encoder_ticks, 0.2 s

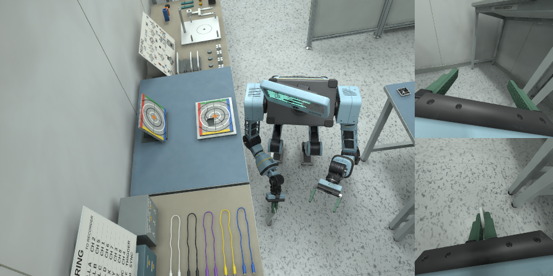R joints 48 7 -38 84 -28 -50 30, 562 -102 180, 68 -2 -74, 28 -92 28, 5. L joints 64 13 -17 125 12 -57 5, 673 135 598, 92 -34 -20, -36 -93 -7, 110. Torso joints 15. Base. Camera 1379 -83 2158, -55 -23 -80, -18 97 -15
2599,2129,1614,3001,1732,1482,2387,5,2776,2198,1849,3474,2180,1394,2110,110,15,0,0,2048

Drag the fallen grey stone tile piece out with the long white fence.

2593,2094,1605,2991,1703,1478,2402,0,2776,2198,1849,3474,2180,1394,2109,110,15,0,0,2048
